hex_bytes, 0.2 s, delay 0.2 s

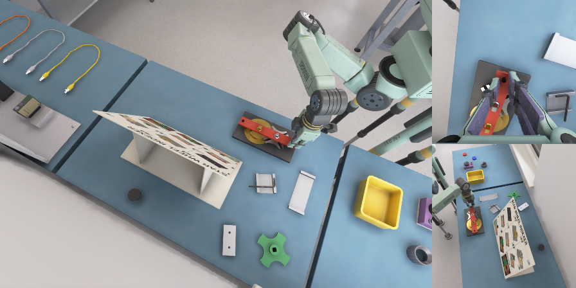R 301 714 327, 0 100 0, -17 0 -99, 17. Base. Camera 776, 2 92 40, 100 -2 0

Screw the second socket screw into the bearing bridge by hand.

80681F7FD8018023F6DB5800800800
